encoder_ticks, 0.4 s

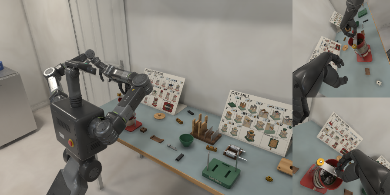R joints 119 -2 -90 89 -104 91 -89, 451 128 271, 4 -2 -100, 100 -1 4, 8, tips 15 33 124, 24 57 125, 6 56 126, -10 43 57, -22 42 51. L joints 134 69 -109 91 124 -77 -33, 456 345 306, 0 0 -100, -56 83 0, 36, tips 15 -21 125, 24 -72 126, 6 -72 125, -10 -40 66, -21 -39 60. Torso joints 262. Base. Camera -492 -1056 991, 62 64 -46, 70 -71 -6
3399,2020,1022,3060,860,3085,1038,8,15,33,124,24,57,125,6,56,126,-10,43,57,-22,42,51,3575,2834,805,3080,3463,1167,1669,36,15,-21,125,24,-72,126,6,-72,125,-10,-40,66,-21,-39,60,262,0,0,2048

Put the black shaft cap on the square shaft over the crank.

3397,2021,1020,3065,858,3084,1043,0,14,40,122,23,55,124,6,51,124,-10,43,57,-21,42,52,3575,2834,805,3079,3463,1167,1668,36,15,-21,125,24,-71,126,6,-72,125,-10,-40,66,-21,-39,59,262,0,0,2048
